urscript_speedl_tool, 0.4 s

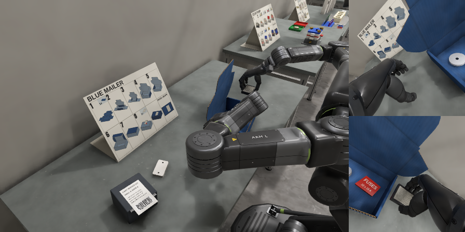R 388 633 1087, 0 100 0, -86 0 52, 49, tips 15 14 125, 21 78 125, 4 78 126, -12 78 121, -28 74 109. L 187 646 737, 0 100 -1, 85 -1 -52, 69, tips 15 -5 124, 21 -89 125, 4 -89 125, -13 -89 122, -28 -91 109. Base. Camera 1550, 0 60 80, 100 -1 0

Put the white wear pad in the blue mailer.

speedl(in_tool([0.119, 0.009, 0.011, 0.00, 0.00, -0.09]), a=5) # right
rq_move(165) # right
set_thumb([0.000, 0.000, 0.000]) # right
set_index([0.000, 0.000, 0.000]) # right
set_middle([0.000, 0.000, 0.000]) # right
set_ring([0.000, 0.000, 0.000]) # right
set_little([0.000, 0.000, 0.000]) # right
speedl(in_tool([-0.142, -0.113, 0.017, 0.00, 0.01, -0.19]), a=5) # left
rq_move(71) # left
set_thumb([0.000, 0.000, 0.000]) # left
set_index([0.000, 0.000, 0.000]) # left
set_middle([0.000, 0.000, 0.000]) # left
set_ring([0.000, 0.000, 0.000]) # left
set_little([0.000, 0.000, 0.000]) # left
set_base([0.000, 0.000, 0.000])
